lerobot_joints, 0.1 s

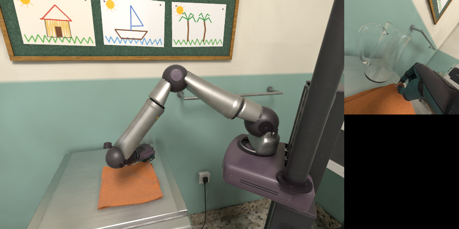R joints -23 65 24 80 117 -100 -11, 504 133 71, 13 -44 -89, -10 -90 43, 0, tips 14 40 123, 17 53 124, 7 45 63, -10 43 56, -22 42 51. Torso joints 752. Camera 35 695 576, 47 -81 -36, -86 -51 1
{"j1.pos": -22.7, "j2.pos": 65.2, "j3.pos": 24.1, "j4.pos": 79.9, "j5.pos": 116.7, "j6.pos": -99.6, "j7.pos": -11.2, "grip.pos": 0, "thumb_x.pos": 13.8, "thumb_y.pos": 40.5, "thumb_z.pos": 122.6, "index_x.pos": 17.2, "index_y.pos": 52.5, "index_z.pos": 123.8, "middle_x.pos": 6.7, "middle_y.pos": 45.3, "middle_z.pos": 62.8, "ring_x.pos": -9.9, "ring_y.pos": 42.9, "ring_z.pos": 55.9, "little_x.pos": -22.2, "little_y.pos": 42.3, "little_z.pos": 51.3, "t1.pos": 752.0}

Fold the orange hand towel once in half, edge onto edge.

{"j1.pos": -19.8, "j2.pos": 67.0, "j3.pos": 23.4, "j4.pos": 80.0, "j5.pos": 117.8, "j6.pos": -97.0, "j7.pos": -7.9, "grip.pos": 0, "thumb_x.pos": 16.0, "thumb_y.pos": 49.3, "thumb_z.pos": 119.5, "index_x.pos": 18.4, "index_y.pos": 44.2, "index_z.pos": 120.5, "middle_x.pos": 6.7, "middle_y.pos": 44.5, "middle_z.pos": 63.3, "ring_x.pos": -10.0, "ring_y.pos": 43.0, "ring_z.pos": 55.6, "little_x.pos": -21.7, "little_y.pos": 41.8, "little_z.pos": 52.2, "t1.pos": 752.0}
